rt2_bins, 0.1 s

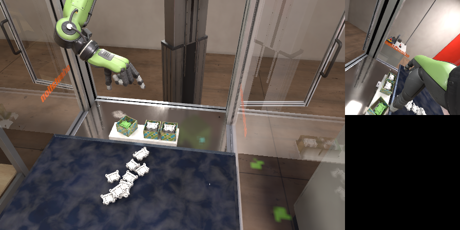R 331 -615 288, 14 15 -98, 75 63 21, 72, tips 15 -12 123, 15 105 124, 6 43 74, -10 40 66. Camera 947 -898 758, -59 45 -67, 60 80 0

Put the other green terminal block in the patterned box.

0 128 128 129 128 128 128 65 128 128 128 128 128 128 128 128 128 128 128 128
